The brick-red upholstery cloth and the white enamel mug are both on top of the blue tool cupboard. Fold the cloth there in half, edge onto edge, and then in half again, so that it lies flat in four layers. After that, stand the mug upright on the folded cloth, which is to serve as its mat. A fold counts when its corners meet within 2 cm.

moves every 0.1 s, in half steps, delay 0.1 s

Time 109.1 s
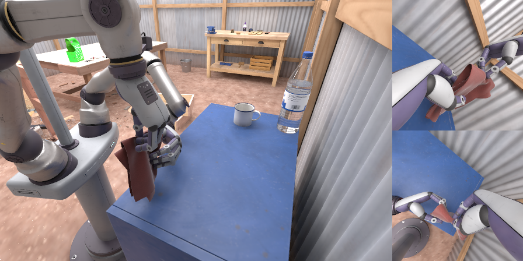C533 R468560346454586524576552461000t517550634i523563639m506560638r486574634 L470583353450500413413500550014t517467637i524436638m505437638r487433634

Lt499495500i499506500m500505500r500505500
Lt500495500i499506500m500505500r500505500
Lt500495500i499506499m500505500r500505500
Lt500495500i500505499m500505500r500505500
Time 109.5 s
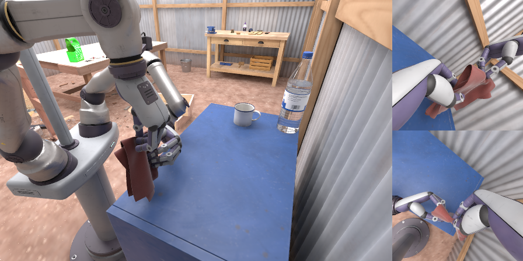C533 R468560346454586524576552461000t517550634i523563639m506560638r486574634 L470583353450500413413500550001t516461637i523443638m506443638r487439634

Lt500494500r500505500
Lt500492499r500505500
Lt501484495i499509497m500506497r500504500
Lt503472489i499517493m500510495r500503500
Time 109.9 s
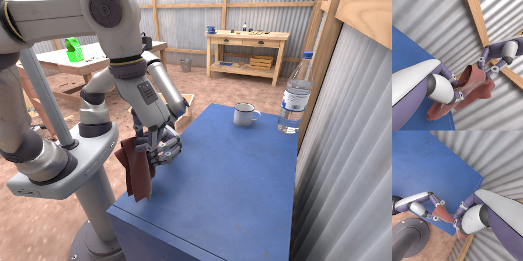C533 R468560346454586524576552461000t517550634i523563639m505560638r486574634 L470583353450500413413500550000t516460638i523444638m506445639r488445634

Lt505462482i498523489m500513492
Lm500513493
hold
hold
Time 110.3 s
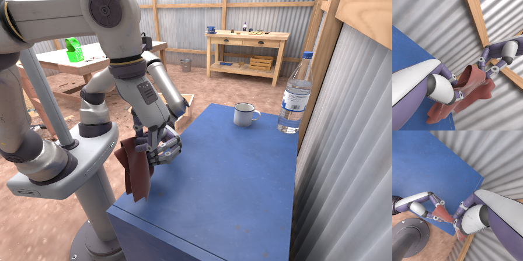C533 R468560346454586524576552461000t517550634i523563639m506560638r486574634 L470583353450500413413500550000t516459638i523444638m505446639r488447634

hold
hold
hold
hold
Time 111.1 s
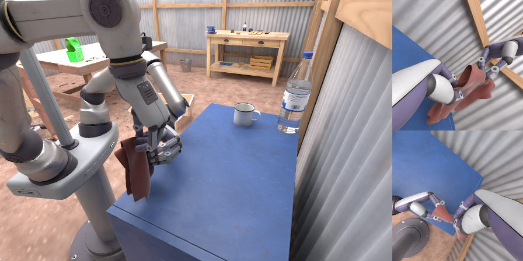C533 R468560346454586524576552461000t517550634i523563639m505560638r486574634 L470583353450500413413500550000t516459638i523444638m506446639r488447634

hold
hold
R498498494505502496500 L500496500506502498500
R496498488512504493500 L503492500512504493500
R492500483519506488500 L504488499517506490500
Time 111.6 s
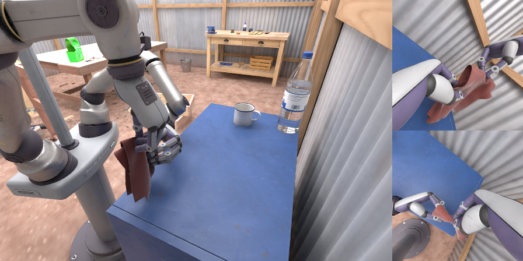C533 R468560346456586527577551462000t517550634i523563639m506560638r486574634 L470583353449503414414500551000t516459638i523444638m506446639r488447634

R491502482523508487500 L506488501523508487500
R489502478526508485500 L506486501528508484500
R490504477530506483500 L508484501530506483500
R489504478528506481500 L507484500531506481500
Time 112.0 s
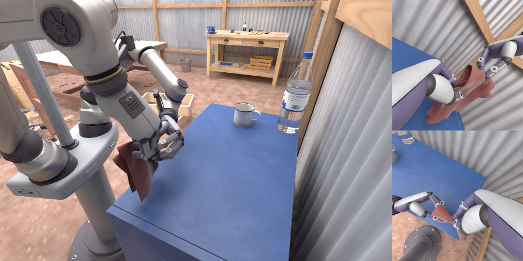C533 R466560342466583544580550467000t517550634i523563639m506560638r486574634 L471581354446523419417499555000t516459638i523444638m505446639r488447634

R489508478528506481500 L507482500530506480500
R490510480530506480500 L507484500530504480500
R493512480531504481500 L509486498530502480500
R493514480530502480500 L506486498531502479500
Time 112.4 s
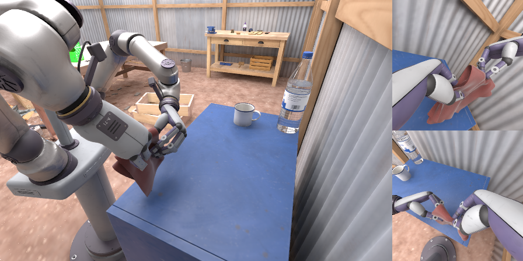C533 R465562339479575563586545475000t517550634i523563639m505560638r486574634 L473579354448548429419498558000t517459638i523444638m506447639r488447634

R495518484528502481500 L506488498531502479500
R494518485528502481500 L504486499530500480500
R496522485528500481500 L504488499530500480500
R499522486530500480500i498478491 L503490498530498480500
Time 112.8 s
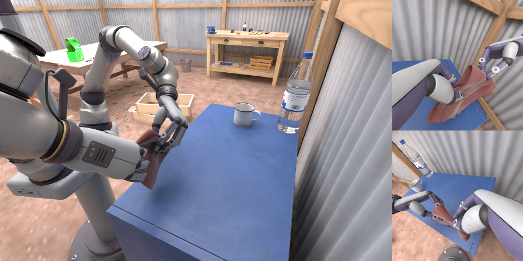C533 R464565336490562578591537483000t517550634i523563638m505560638r486574634 L475577355456569443419496558000t517459638i523444638m505447639r488447634

R502524489531500481500 L506492498530498480500
R503526490531498481500 L506492498530498480500
R506528491531496481500 L506492498531496479500
R506528491530496480500 L503492498531494479500
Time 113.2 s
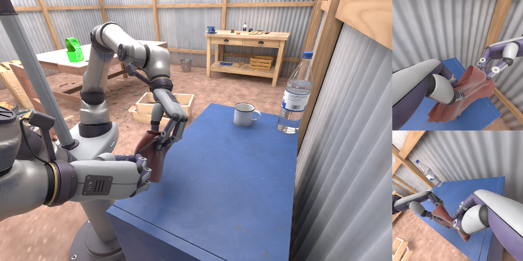C533 R465570334496543590596526491000t517550634i523562639m506559638r486574634 L476575355468585459417495556000t517459638i523444638m506447639r488447634

R508530494528496481500 L505494496530494480500
R511530494530494483500 L505498496531494481500
R512530496531492484500 L506496498531494481500
R513530498531494484500 L505496496530492483500
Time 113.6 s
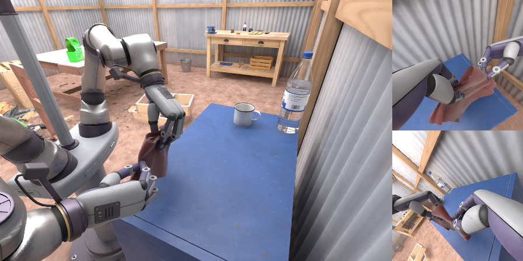C533 R467575333497523597599514500000t517550634i523562639m506559638r486574634 L478574355482596479414495551000t517459638i523444638m506447639r488447634

R514528499526494485500 L505498496526492485500
R512522499522494489500 L503500498522494489500
R508518501517496492500 L503500500516496491500
hold
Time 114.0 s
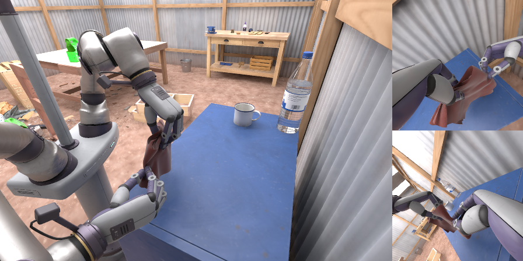C533 R470579333494506600600503506000t517550634i523562639m506559638r486574634 L479574355492600496411495546000t517459638i523444638m506447639r488447634

hold
R500500500 L500500500
hold
hold
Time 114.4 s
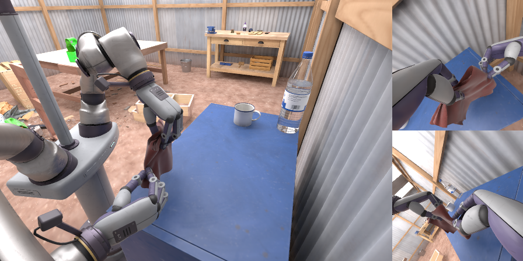C533 R470580333494504600600502506000t517550634i523562639m506559638r486574634 L479574355494600498411495545000t517459638i523444638m505447639r488447634

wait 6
Lm500504496r500495500
Lm500493500r499494500
Lr499494500
Lm500493500r499494500
Lm500493499r499494500
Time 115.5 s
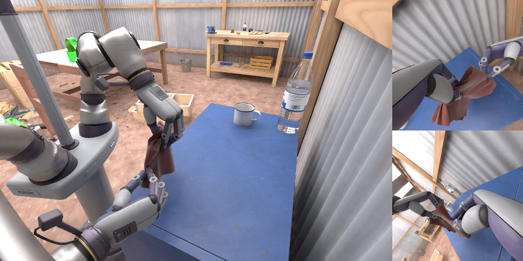C533 R470580333494504600600502506000t517550634i523562639m506559638r486574634 L479574355494600498411495545000t514455637i523442639m505439639r488441634

Lm500493500r499494499
Lm500494499r499494499
Lm500496499r499493500
Lr499491501
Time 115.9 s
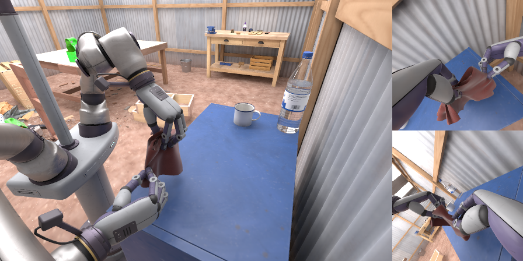C533 R470580333494504600600502506000t517550634i523562639m506559638r486574634 L479574355494600498411495545000t513453636i523442639m506431638r487433633

Lr499491501
Lr499492500
hold
Lr500498500
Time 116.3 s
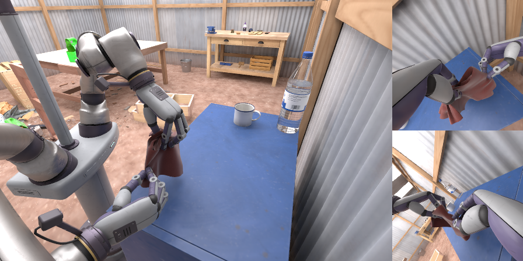C533 R470580333494504600600502506000t517550634i523562639m506559638r486574634 L479574355494600498411495545001t513453636i523442639m506429638r486422634

hold
hold
hold
hold
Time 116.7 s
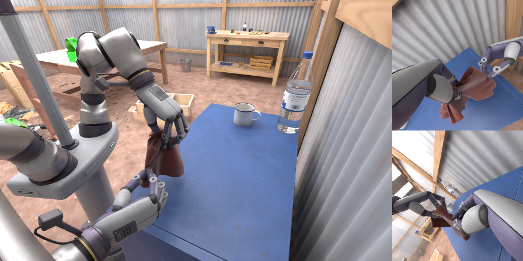C533 R470580333494504600600502506000t517550634i523562639m506559638r486574634 L479574355494600498411495545001t513453636i523442639m505429638r486421634

hold
hold
hold
hold
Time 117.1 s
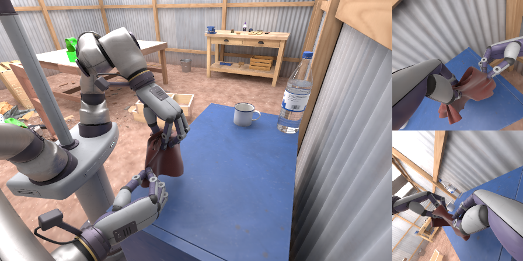C533 R470580333494504600600502506000t517550634i523562639m506559638r486574634 L479574355494600498411495545001t513453636i523442639m505429638r486421634

hold
hold
hold
hold
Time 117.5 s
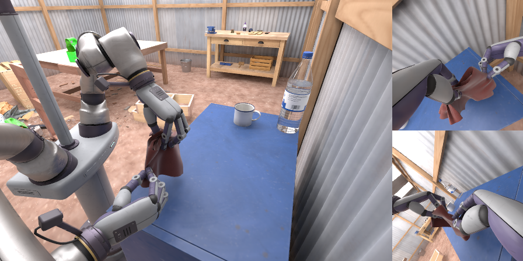C533 R470580333494504600600502506000t517550634i523562639m505559638r486574634 L479574355494600498411495545001t513453636i523442639m506429638r486421634

Lr501507500
Lr501507501
Lr501507501
Lr501508500
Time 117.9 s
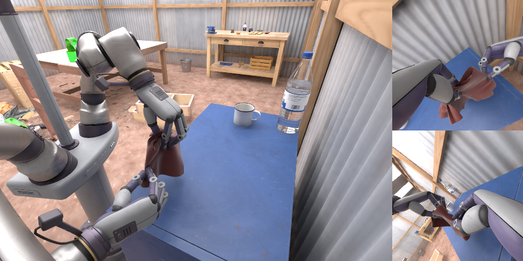C533 R470580333494504600600502506000t517550634i523562639m505559638r486574634 L479574355494600498411495545001t513453636i523442639m505429638r486427634

Lr501510498
Lr501510498
Lr501510497
hold
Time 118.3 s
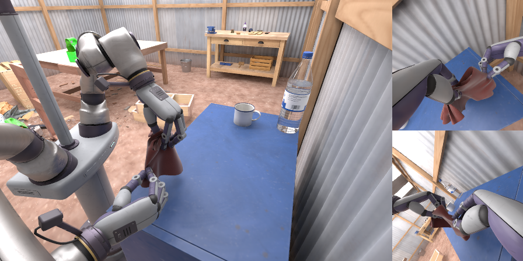C533 R470580333494504600600502506000t517550634i523562639m505559638r486574634 L479574355494600498411495545001t513453636i523442639m505429638r487439633

hold
hold
hold
hold
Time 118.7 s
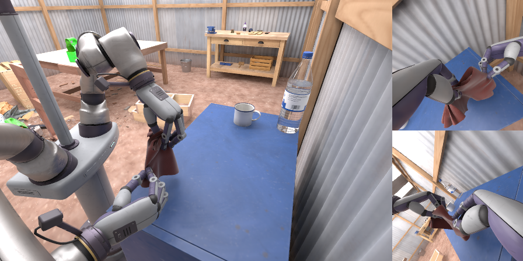C533 R470580333494504600600502506000t517550634i523562639m506559638r486574634 L479574355494600498411495545001t513453636i523442639m506429638r488444631

hold
hold
hold
hold
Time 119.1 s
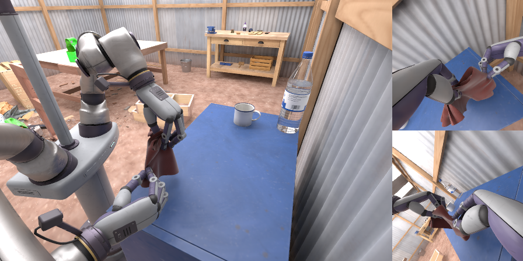C533 R470580333494504600600502506000t517550634i523562639m506559638r486574634 L479574355494600498411495545001t513453636i523442639m505429638r488444631

hold
hold
hold
hold
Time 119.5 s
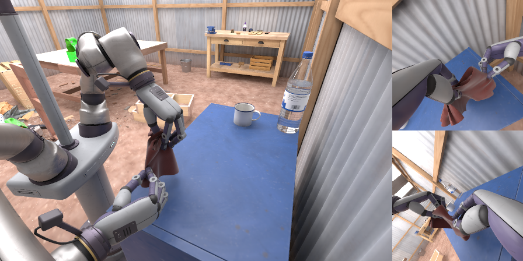C533 R470580333494504600600502506000t517550634i523562639m505559638r486574634 L479574355494600498411495545001t513453636i523442639m505429638r488444631

Rt499487503i500503499m500506500r501491500
Rt499478503i501512500m500513500r500496500
Rt499469502i502519499m500517499r500504500
Rt500480501i501514499m500514500r499509500
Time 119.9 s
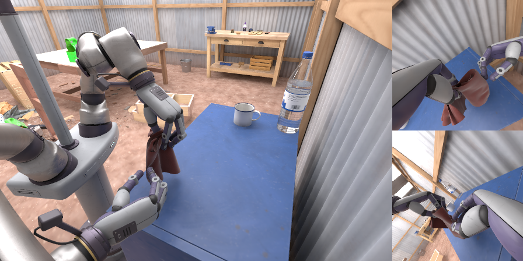C533 R470580333494504600600502506016t516536637i524569638m505568638r487569634 L479574355494600498411495545000t512452635i523442639m505429638r488444631

Rt500494500i500504499m500506500
R500500500t500502500
hold
Rt500502500
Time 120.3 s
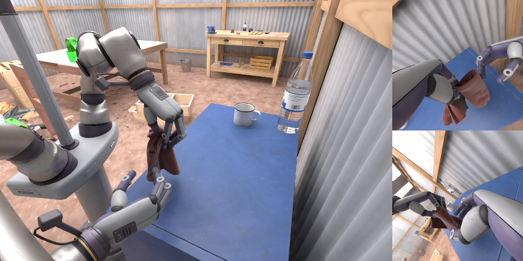C533 R470580333494504600600502506037t516524637i525577637m505578637r486578634 L479574355494600498411495545000t512452635i523442639m506429638r488444631

hold
hold
R501498494
R502496476500498500500
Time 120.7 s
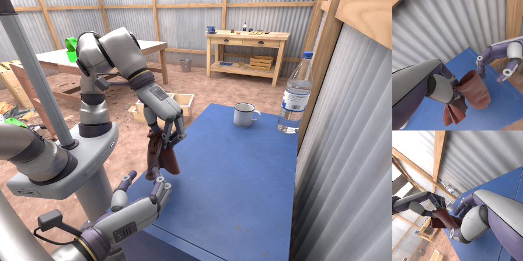C533 R470580333494503600600502506035t516526637i525577637m506577637r486578634 L479574355494600498411495545000t512452635i523442639m506429638r488444631

R501490462497500500500
R500484460492502499500
R497478467485504496500 L501500504501500502500
R496476478475506497500 L502500519
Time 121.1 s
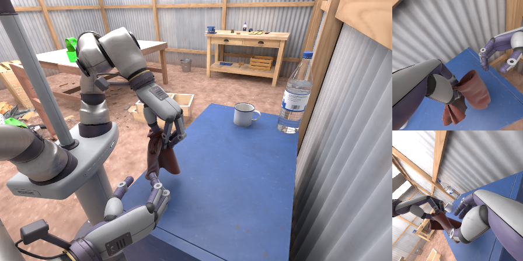C533 R470578325494508600600502506035t516526637i525577637m506577637r486578634 L479574355493600498411495545000t512452635i523442639m505429638r488444631

R495476486468508494500 L502500539504500502500
R493472490465510494500 L502498556505500504500
R494476492466510495500 L503502563505500506500
R494476495471508495500 L502500572505498506500
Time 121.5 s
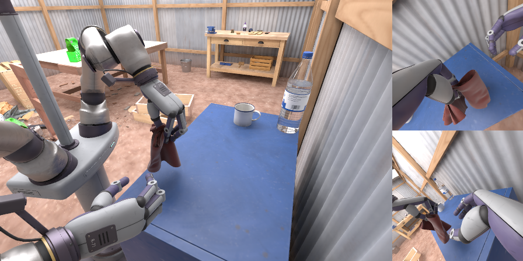C533 R469573322501531595600498499035t516526637i525577637m506577637r486578634 L480574364491600501411491545000t512452635i523442639m506429638r488444631

R496482495476506495500 L503500573505498506500
R495484496480504497500 L502498576505500506500
R496490498487502500500 L504500578506500505500
R499494498 L502502576506500505500
